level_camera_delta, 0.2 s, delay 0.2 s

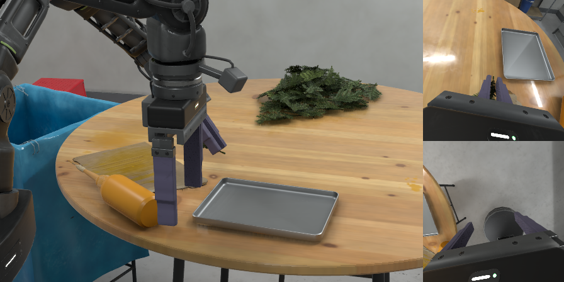R -48 409 862, 0 100 0, -25 0 -97, 110. L 3 581 1481, 56 77 -31, -50 1 -87, 15. Camera 1402, -1 36 93, 100 2 0

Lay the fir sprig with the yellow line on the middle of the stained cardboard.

R500500500500500500500 L403502504499501500496
